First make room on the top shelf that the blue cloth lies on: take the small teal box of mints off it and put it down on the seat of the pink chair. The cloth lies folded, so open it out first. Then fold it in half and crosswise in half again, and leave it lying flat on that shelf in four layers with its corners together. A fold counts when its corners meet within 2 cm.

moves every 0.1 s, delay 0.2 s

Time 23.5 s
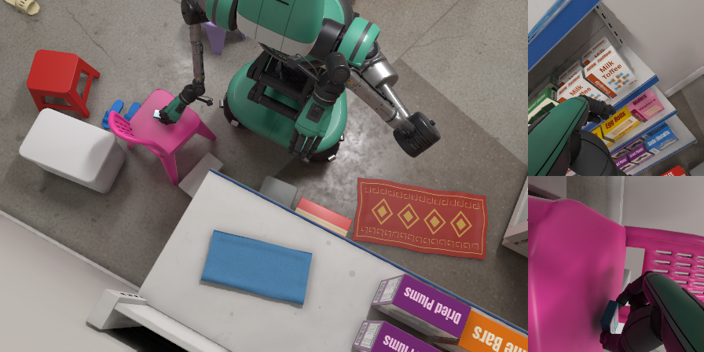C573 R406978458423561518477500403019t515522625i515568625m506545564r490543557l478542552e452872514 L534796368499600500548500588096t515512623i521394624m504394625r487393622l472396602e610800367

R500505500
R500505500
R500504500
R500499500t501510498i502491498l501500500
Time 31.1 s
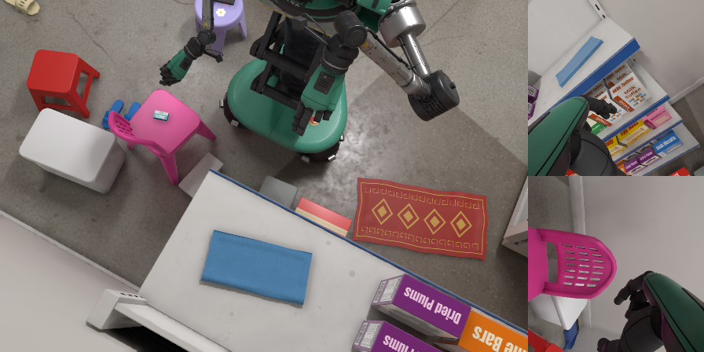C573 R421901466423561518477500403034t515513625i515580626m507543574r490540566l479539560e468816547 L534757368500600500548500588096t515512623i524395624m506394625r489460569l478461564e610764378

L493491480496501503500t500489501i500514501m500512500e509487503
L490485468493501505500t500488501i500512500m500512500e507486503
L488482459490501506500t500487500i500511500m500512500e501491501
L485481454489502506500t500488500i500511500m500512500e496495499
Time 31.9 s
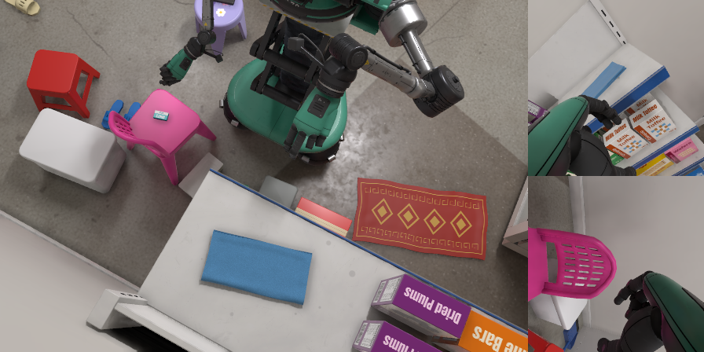C573 R421901466423561518477500403034t515513625i515580626m507543574r490540566l479539560e468816547 L526747344489598483549520585058t515491624i524419626m506416625r490460567l479461560e609759378

L481493447495499503500t500491500i500513500m500512500
L480497447497498501500t500490500i500506500m500512500
L479501447t500490500i500505500m500505500
L479502447498498501500t500494500m500505500
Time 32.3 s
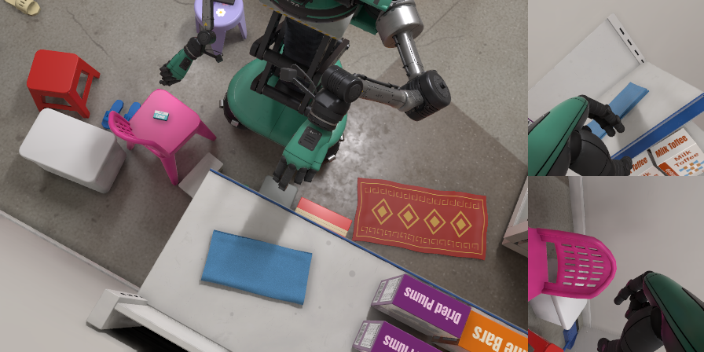C573 R421901466423561518477500403034t515513625i515580626m507543574r490540566l479539560e468816547 L517742319483595472548533581028t515477625i524436626m506433625r490460567l479461560e597758376

L479503447t500494498i499506498m500504498r500500499l500500499
L480506451t500499500i500501500m500502500
L482508456499498500500t500496499i500502499m500502499
L485511466t501488496i499505498m500505498r500500498l500500498
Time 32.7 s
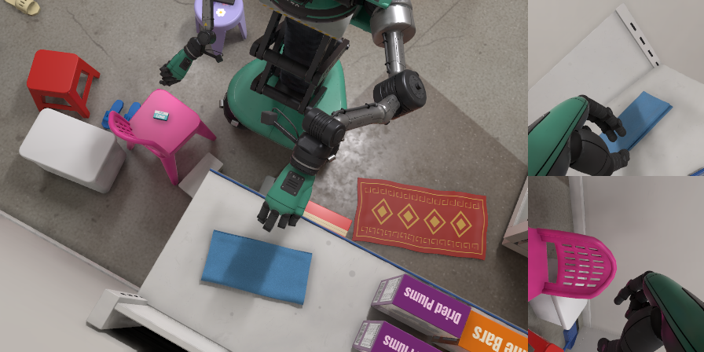C573 R421901466423561518477500403034t515513625i515580626m507543574r490540566l479539560e468816547 L509743300483594472547533582015t515469624i524440625m506439625r490460566l479461560e584754375

L488514476t500499500i500499500m500500501r499500500l500500501
L493511487t500496499i500502500m500502500l501500500
Lt499507503i501496502m500497502r500500501l500500501
L500500499t500503502
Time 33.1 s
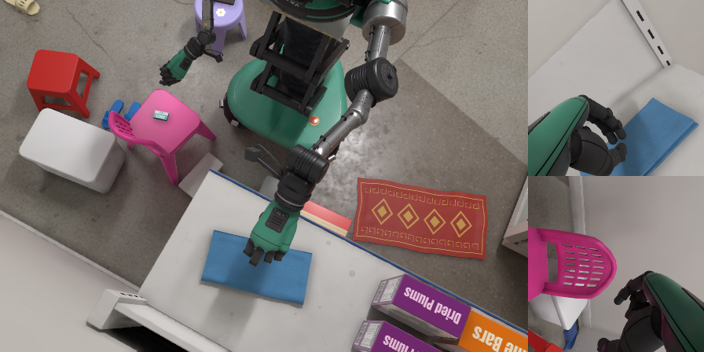C573 R421901466423561518477500403034t515513625i515580626m507543574r490540566l479539560e468816547 L502748285484594471546533583003t516461622i523444624m506443624r490460565l479461558e567747379

hold
Lt500501500i500499500
hold
hold
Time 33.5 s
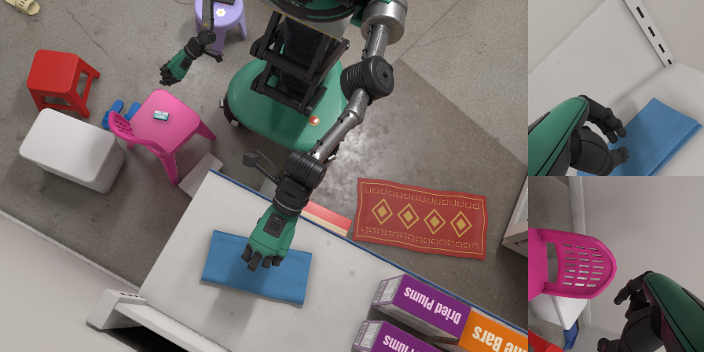C573 R421901466423561518477500403034t515513625i515580626m507543574r490540566l479539560e468816547 L502749284484594471546534582011t515466625i524440626m506440626r490460566l478461559e566747380

L500501500
L501503500499500500500
L501505499
L501505499499500501500
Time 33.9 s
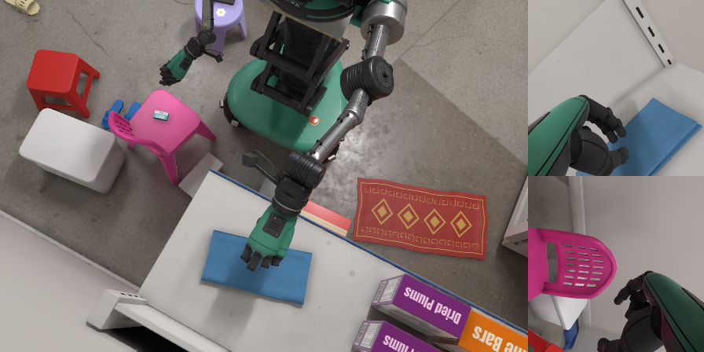C573 R421901466423561518477500403034t515513625i515580626m507543574r490540566l479539560e468816547 L501750284484594470545534582012t515467624i524440625m506440626r490460566l478461559e567748379

L500504499
L501505499499500501500
L501505500
L501505500499500500500
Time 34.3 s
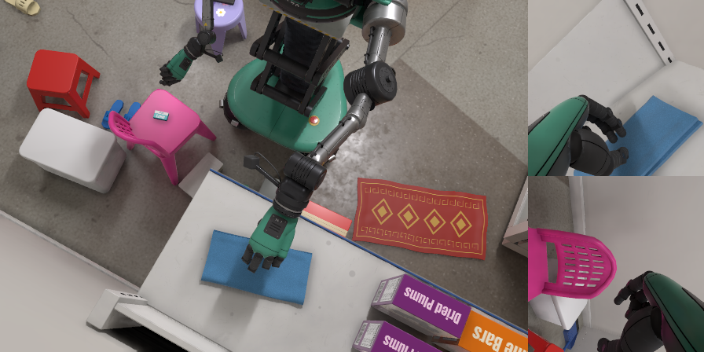C573 R421901466423561518477500403034t515513625i515580626m507543574r490540566l479539560e468816547 L502752283483593469545536582012t515467624i524440625m506440626r490460566l478461559e569751378

L501505500499500500500
L501506499499500501500
L501505499
L500505500
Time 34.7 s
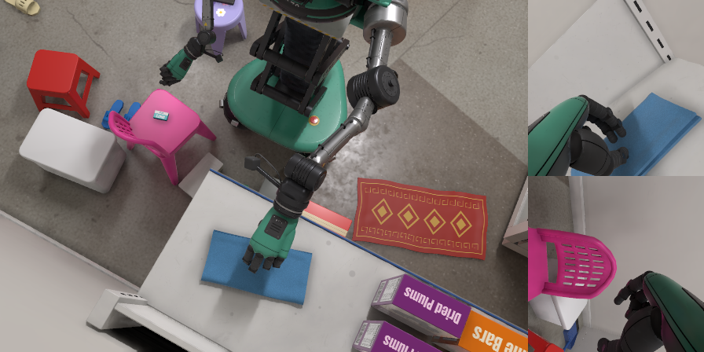C573 R421901466423561518477500403034t515513625i515580626m507543574r490540566l479539560e468816547 L502754283482593467545537581012t515467624i524440625m506440626r490460566l478461559e571754377

L500505500
L500505500
L500505500
L500499500
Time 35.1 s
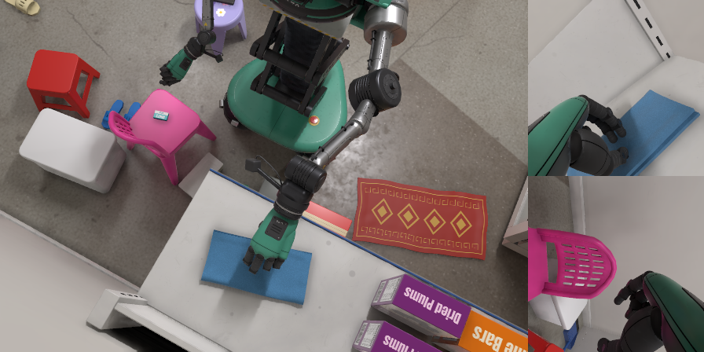C573 R421901466423561518477500403034t515513625i515580626m507543574r490540566l479539560e468816547 L502756283482593467545538581012t515466624i524440625m506440626r490460566l478461559e572755377

hold
Lt500502501
hold
hold
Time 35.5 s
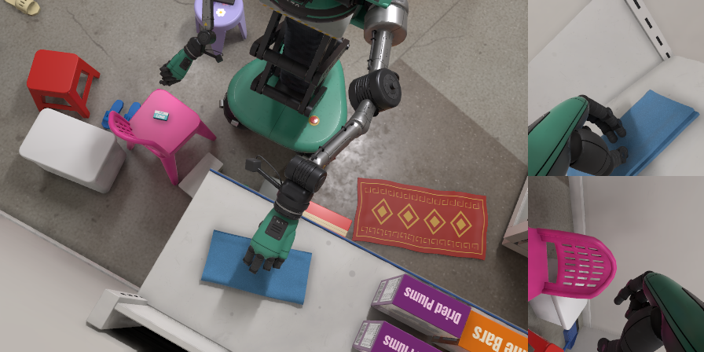C573 R421901466423561518477500403034t515513625i515580626m507543574r490540566l479539560e468816547 L502756283482593467545537581011t515466624i524440625m506440626r490460566l478461559e572756377

hold
L501500501
L504501508500501500500t500502501
L508501517500502500500
L510501522500502500500
L511501523500502500500
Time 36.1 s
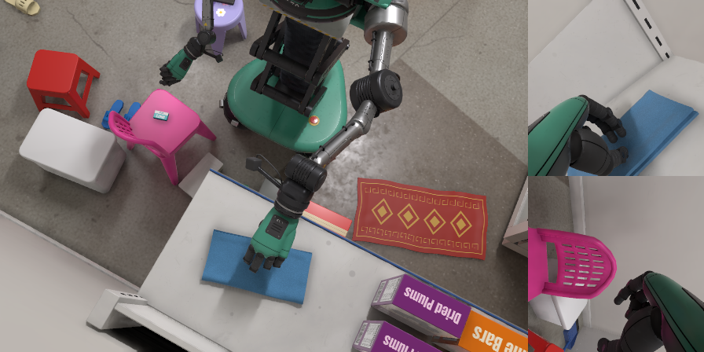C573 R421901466423561518477500403034t515513625i515580626m507543574r490540566l479539560e468816547 L502756284482593467545538581011t515466624i524440625m506440626r490460566l478461559e574757376

L510501524500502500500t500503500
L510501524501502500500
L509502522501503499500t500504500
L509501520
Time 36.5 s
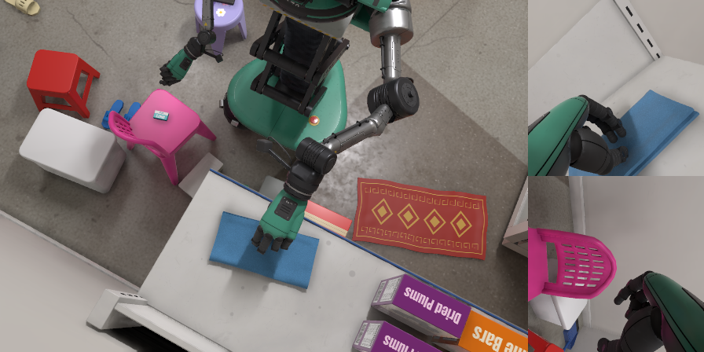C573 R421901466423561518477500403034t515513625i515580626m507543574r490540566l479539560e468816547 L507756294480592467547539579010t515465625i524440625m506440626r490460566l478461559e586764375

L506501513
Lt500504501
Lt500504501
hold
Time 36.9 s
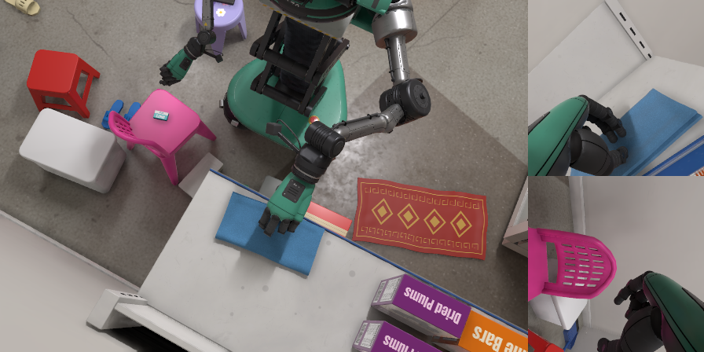C573 R421901466423561518477500403034t515513625i515580626m507543574r490540566l479539560e468816547 L511756302480592467549538578011t515466624i524440625m506440626r490460566l478461559e593767375

L500499500t500507501i500497500m500497500
L499492500t500509501
L498485500t500509501i500497500
L494483502502499499500
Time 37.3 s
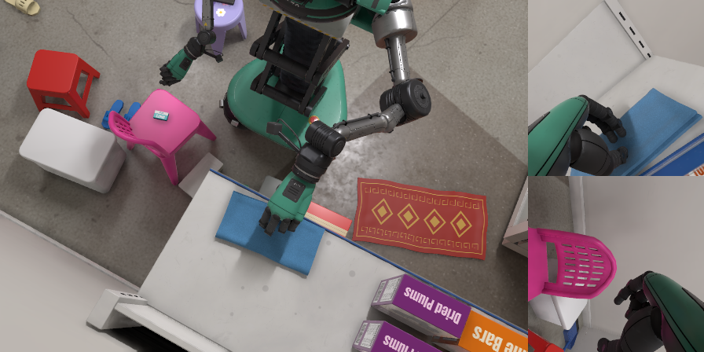C573 R421901466423561518477500403034t515513625i515580626m507543574r490540566l479539560e468816547 L511756302480593468549538578012t515466624i524439625m506439626r490460566l478461559e593766375

L490486505505497498500t500499500
L484491507509495496500t500496500
L479493508511493495500
L475494509512492494500
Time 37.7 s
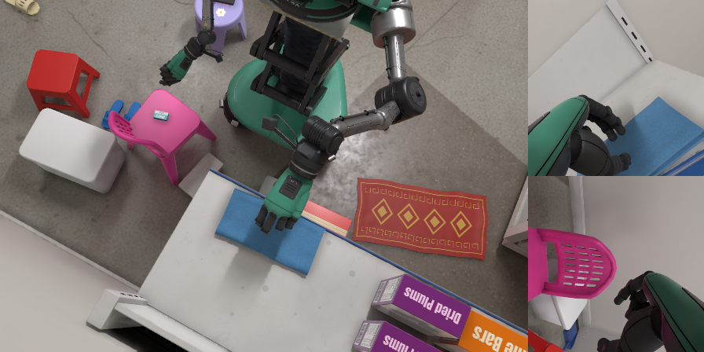C573 R421901466423561518477500403034t515513625i515580626m507543574r490540566l479539560e468816547 L508751303482594471548534581023t515475625i524437625m506437626r490460566l478461559e588762375

L475494510512492494500
L479495509512492494500
L483497507511492495500
L487503506507495497500
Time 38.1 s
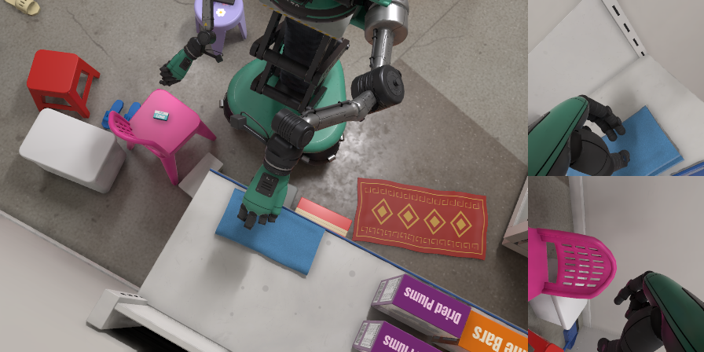C573 R421901466423561518477500403034t515513625i515580626m507543574r490540566l479539560e468816547 L499749307492599487541515590019t515471625i524436625m506437626r490460566l478461559e571751378

L491508505503498498500
L496507502
hold
hold
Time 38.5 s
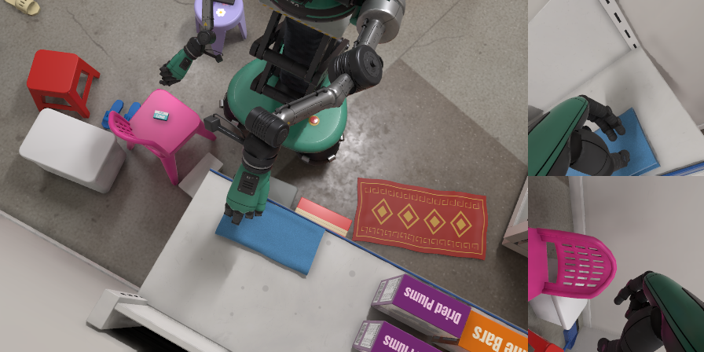C573 R421901466423561518477500403034t515513625i515580626m507543574r490540566l479539560e468816547 L493750311499600498535502594019t515471625i524436625m506437626r490460566l478461559e558743384

hold
hold
L500502500
L500504501500501500500
L500505502500502500500
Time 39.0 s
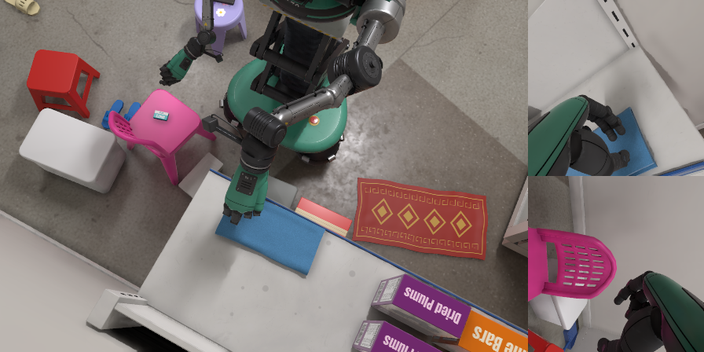C573 R421901466423561518477500403034t515513625i515580626m507543574r490540566l479539560e468816547 L493750311499600498535502594019t515471625i524436625m506437626r490460566l478461559e558744384

L499505503499503500500
L500505502499503500500
L500506502500502500500
L500505502500502500500
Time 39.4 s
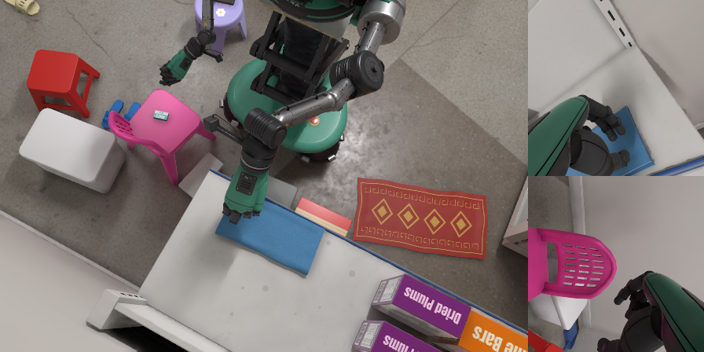C573 R421901466423561518477500403034t515513625i515580626m507543574r490540566l479539560e468816547 L493752311499600498537503593019t515471625i524436625m506437626r490460566l478461559e560746382

L500505502500502500500
L500505501500502500500
L500505501
L500505501
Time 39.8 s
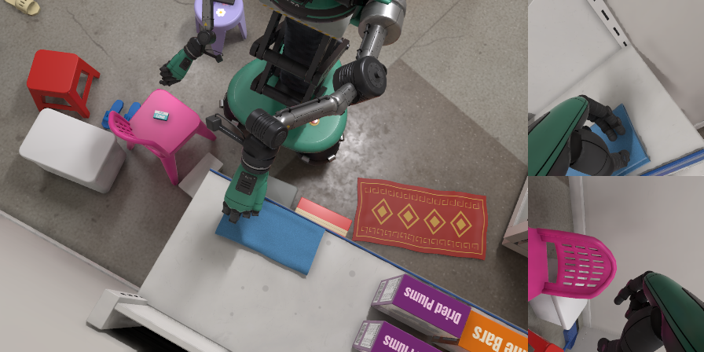C573 R421901466423561518477500403034t515513625i515580626m507543574r490540566l479539560e468816547 L493755312499600497540503591019t515471625i524436625m506437626r490460566l478461559e562749381

L500506500
L500506500
L500506500
L500499500t500499499m500499500
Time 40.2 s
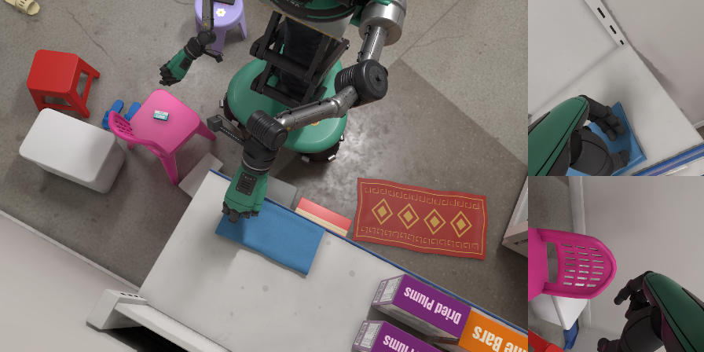C573 R421901466423561518477500403034t515513625i515580626m507543574r490540566l479539560e468816547 L492757312499600497541503591019t515471625i524437625m506437626r490460566l478461559e564751380

hold
hold
hold
Lt501500500
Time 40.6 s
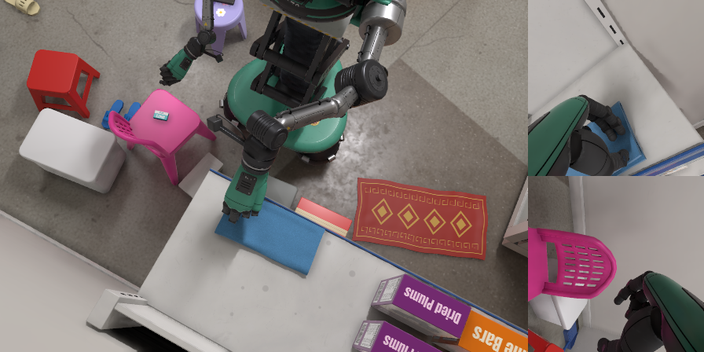C573 R421901466423561518477500403034t515513625i515580626m507543574r490540566l479539560e468816547 L492757313499600497541503591018t515470624i524436625m506437625r490460566l478461559e563751380

hold
Lt500497500i500505500m500505500
hold
L500501500t500496501i500505500m500505500
Li500506500m500505500
Lt500496500i500506500m500505500
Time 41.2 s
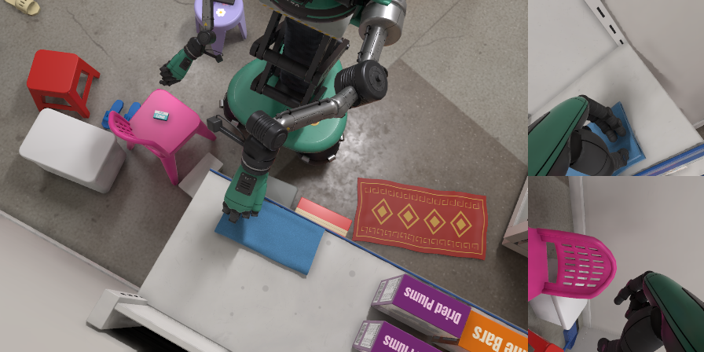C573 R421901466423561518477500403034t515513625i515580626m507543574r490540566l479539560e468816547 L492757312499600497541503591012t515468624i524440626m506440626r490460566l478461559e563751380

Lt500494500i500506500m500506500
Lt500493499i500507499m500506499
Li500507499m500506500
Lt500492499i499507498m500506499
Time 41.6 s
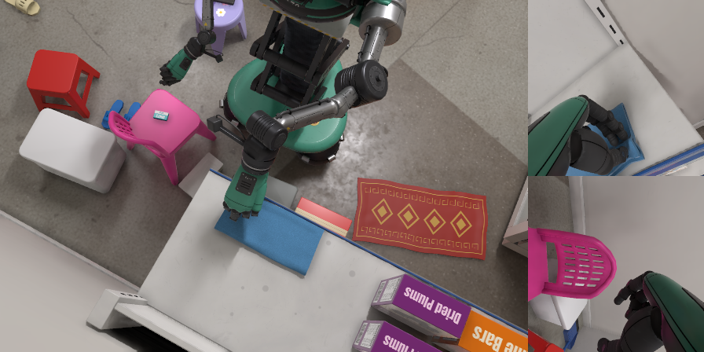C573 R421901466423561518477500403034t515513625i515580626m507543574r490540566l479539560e468816547 L492757312499600497541503591004t515465625i524446626m506445626r490460566l478461559e563751380

Lt500497499m500506499
Lt501485495i497507497m499506496
Lt503472489i496512495m499513493r500500497l501500497
L500500500t505460481i494517492m498518489
